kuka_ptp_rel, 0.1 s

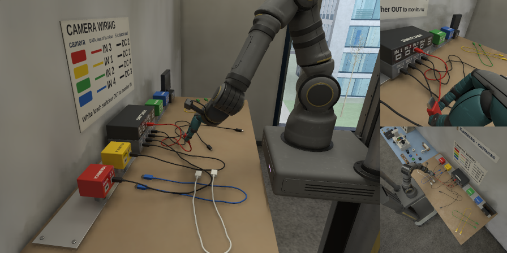R joints 8 15 40 135 105 -59 3, 418 51 145, 50 4 -87, 9 -100 0, 1, tips 13 29 104, 13 49 106, 6 37 53. Torso joints 593. Base. Camera 312 754 495, 13 -90 -41, -99 -14 1

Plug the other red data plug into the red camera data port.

PTP_REL {A1 -0.05, A2 -0.03, A3 0.04, A4 0.03, A5 0.04, A6 -0.06, A7 0.04}
GRIP(0.0)
SET_base({forward -1.6, left 5.2, turn_left -0.01})
